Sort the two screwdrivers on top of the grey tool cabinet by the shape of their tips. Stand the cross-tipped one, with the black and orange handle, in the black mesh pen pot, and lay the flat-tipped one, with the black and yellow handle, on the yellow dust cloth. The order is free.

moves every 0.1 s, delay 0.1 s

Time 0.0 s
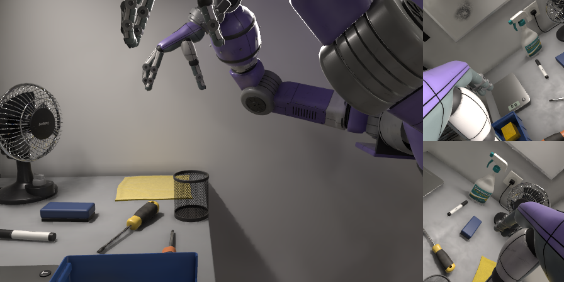C512 R481511460499600500400499495096t515488623i521606624m504606625r487607622e535519501 L488490385500600500600500504096t515512623i521394624m504394625r487393622e543496345

hold
R498502499500501500500t500506501i500494501m500494500r500494500
R495505497500503500500t500511501i500489501m500488500r500488500e501499501
R492510494500505500500t500511501i500488501m500488500r500488500e501498501
R488515491500508500500t500512500i500488500m500488500r500488500e500499499
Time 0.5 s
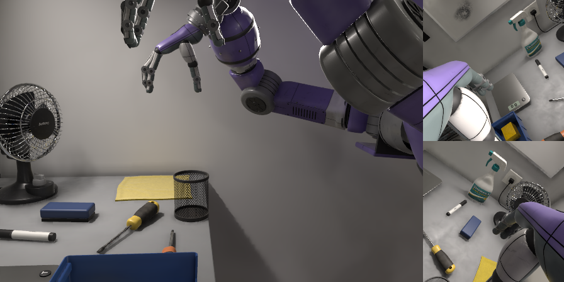C512 R479513459500600500400500499083t515498624i521595626m504596625r488596622e535518501 L488490385500600500600500504096t515512623i521394624m504394625r487393622e543496345

R485520488500510500500t500504500i500498500m500499500r500494500e499498496 Le500501500
R482524486500512500500t500516500i500492500m500496500r500495500e498496494
R482528486500513500500t500503500i500497500m500496500r500497500e498496494
R483532486500513501500t500510500i500495500m500496500e496500492
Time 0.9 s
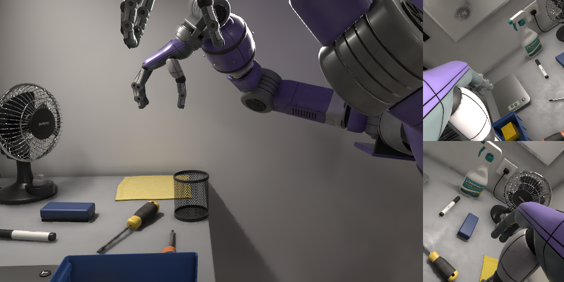C512 R472524454500600500401500516063t515510625i521586626m504590625r488589622e534517499 L488491385501600500600499504096t515512623i521394624m504394625r487393622e543497345

R484534486500513501500t501519497i500489499m500492499e495507491
R483535487500512500500t500497500i500501500m500498500e494511488
R485534489499509500500i500503500
R489536491500507500500
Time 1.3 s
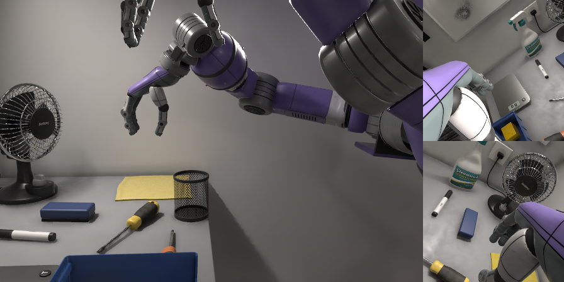C512 R465538448500600500405500533058t515512624i521585626m504586625r488587622e532521494 L488490385500600500600500504096t515512623i521394624m504394625r487393622e543496345

R493538495500505501500
R497539498
R499538500
R500538499
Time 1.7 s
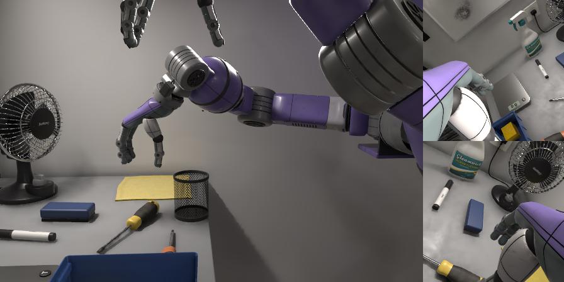C512 R463554447499600500407499537064t515507625i521586626m504586625r488587622e531530494 L488490385500600500600500505096t515512623i521394624m504394625r487393622e543496345

R500535499
R500529499e502512504
R499522500
R500515500
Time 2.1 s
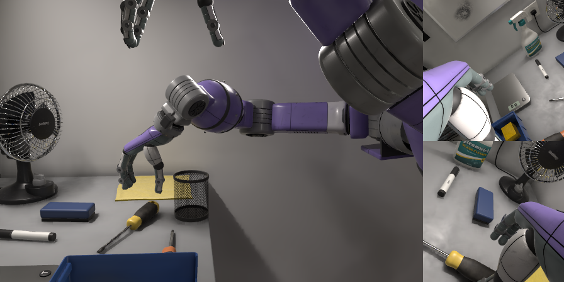C512 R463567447499600500407499537064t515507625i521586626m504586625r488587622e532536496 L488490385500600500600500504096t515512623i521394624m504394625r487393622e543497345

R500508500
hold
hold
R500500501
R500502501
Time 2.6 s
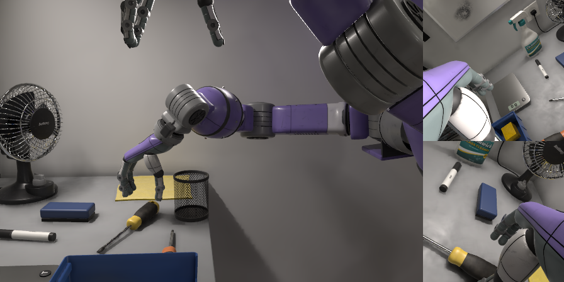C512 R463569447499600500407499537064t515507625i521586626m504586625r488587622e532537496 L488490385500600500600500504096t515512623i521394624m504394625r487393622e543496345

R500505501
R500509501
R499513501
R500516501
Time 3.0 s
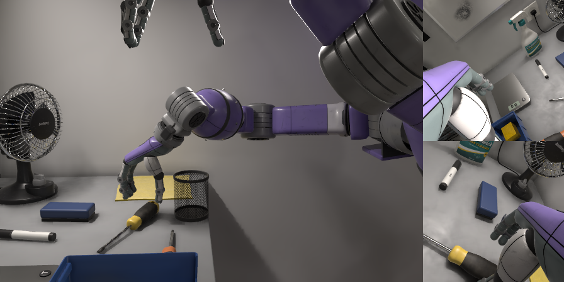C512 R463572447499600500407499537064t515507625i521586626m504586625r488587622e533539497 L488490385500600500600500504096t515512623i521394624m504394625r487393622e543497345

R500518501
R501517501
R501514501
R501510500
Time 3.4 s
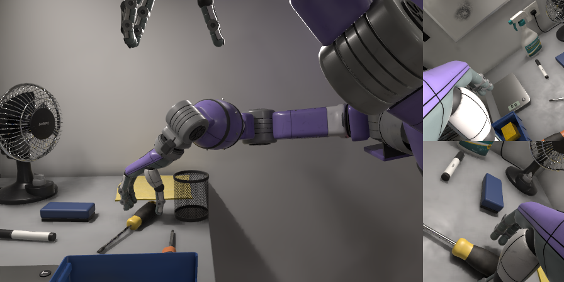C512 R463579448499600500407499537064t515507625i521586626m504586625r488587622e533543497 L488490385500600500600500504096t515512623i521394624m504394625r487393622e543497345

R500506500
R500503500
R500501500
hold
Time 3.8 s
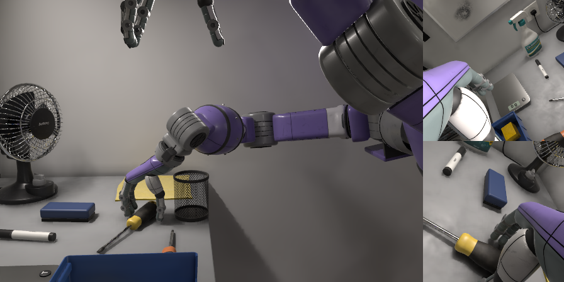C512 R463581448499600500407499537064t515507625i521586626m504586625r488587622e534544498 L488490385500600500600500504096t515512623i521394624m504394625r487393622e543497345

hold
Rt500505500i500496500m500495500r500495500
hold
Ri500495500m500495500r500495500
Rt500504500i500495500m500495500r500495500
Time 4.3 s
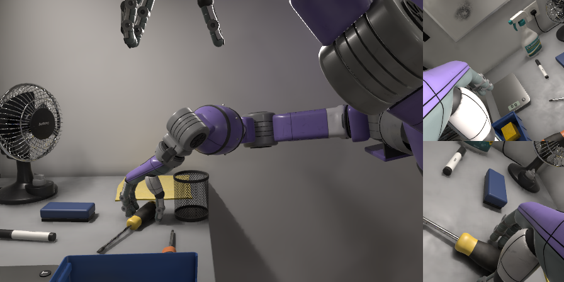C512 R463581448499600500407499537056t515511625i521582626m504581625r488583622e534544497 L488490385500600500600500504096t515512623i521394624m504394625r487393622e543497345

Rt500504500i500495500m500495500r500495500
Rt500504500i500495500m500495500r500495500
Rt500504500i500495500m500495500r500495500
Rt500504500i500495500m500495500r500495500
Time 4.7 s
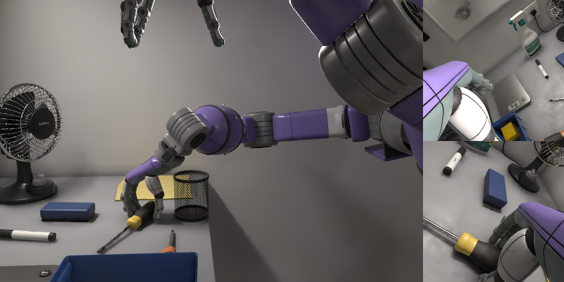C512 R463581448499600500407499537045t515516625i521576626m504575625r488577622e534544497 L488490385500600500600500504096t515512623i521394624m504394625r487393622e543497345

Rt500504500i500494500m500495500r500495500
Rt500504500i500494500m500495500r500495500
Rt500505500i500494500m500495500r500495500
Rt500505500i500494500m500495500r500495500
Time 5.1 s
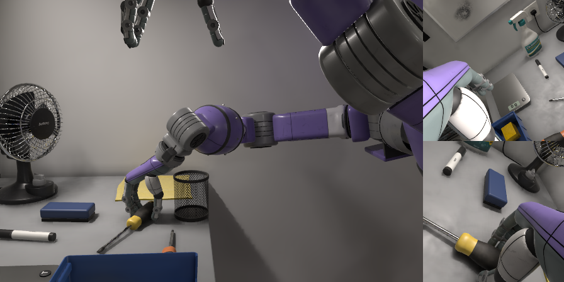C512 R463581448499600500407499537034t515520625i521569626m504569625r488570622e534544497 L488490385500600500600500504096t515512623i521394624m504394625r487393622e543497345

Rt500505500i500494500m500495500r500495500
Rt500501500i500499500m500497500r500495500
Rt500508498i500496498m500498499r500494500
Rt501516496i500492497m500497498
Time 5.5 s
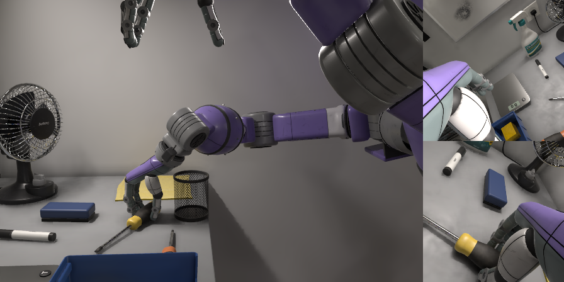C512 R463581448499600500407499537030t515522625i521566626m504566626r488565622e534544497 L488490385500600500600500504096t515512623i521394624m504394625r487393622e543497345

Rt501522494i500489497m500495498r500497499
Rm500495498r500496498
Ri499488497m500494498
hold
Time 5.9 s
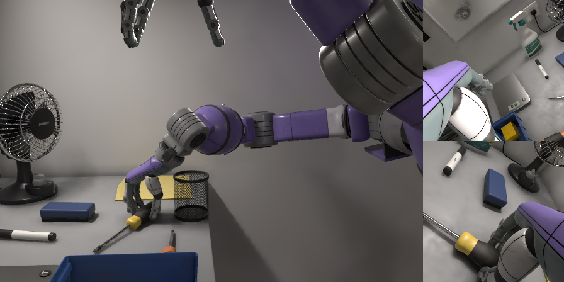C512 R463581447499600500407499537027t516524624i521566625m504566625r487564622e534544497 L488490385500600500600500504096t515512623i521394624m504394625r487393622e543497345

Rr501497499
hold
hold
R500496500
R500490500
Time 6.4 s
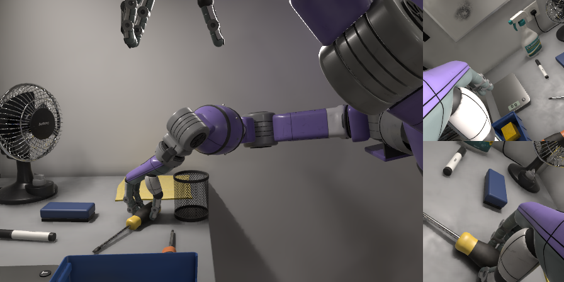C512 R463581448499600500407499537027t516524624i521566625m504566625r488564622e534544497 L488490385500600500600500504096t515512623i521394624m504394625r487393622e543497345

R500481500
R499475502500500499500e497484499
R498469506500501499500
R497465511500503500500
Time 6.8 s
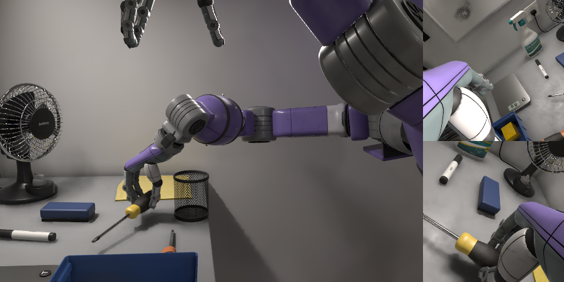C512 R463571449500600500407500537027t516524624i521566625m504566625r488564621e533538497 L488490385500600500600500504096t515512623i521394624m504394625r487393622e543497345

R498467517500504500500
R498469523500506500500
R498478529500508500500t499520494
R497485532500508500500
